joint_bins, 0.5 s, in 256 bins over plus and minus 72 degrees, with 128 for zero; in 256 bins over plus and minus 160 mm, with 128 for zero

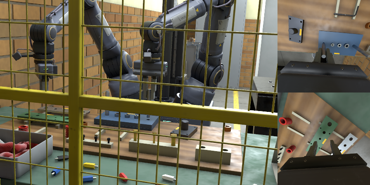R joints 2 26 -9 87 -18 64 49, 493 -328 104, 0 0 -100, -79 -61 0, 44. L joints -26 28 10 103 -23 63 49, 391 27 123, 0 0 -100, 0 -100 0, 15. Torso joints 480. Base. Camera 1566 296 376, -95 -25 -20, -26 96 4

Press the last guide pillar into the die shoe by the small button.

128 128 128 128 128 128 128 102 128 129 127 130 127 125 129 1 128 128 128 128
